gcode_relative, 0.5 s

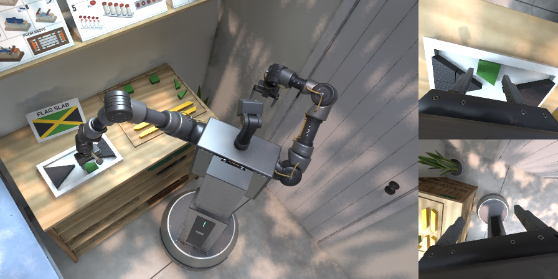R 456 -26 274, 0 0 -100, 0 -100 0, 110. L -186 638 76, 0 0 -100, -88 48 0, 64. Base. Camera -751 62 1574, 54 5 -84, 35 -92 17

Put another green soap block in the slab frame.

T2 G91 G1 X20.1 Y9.2 Z4.0 A0.0 B0.0 C-2.8 S63.8
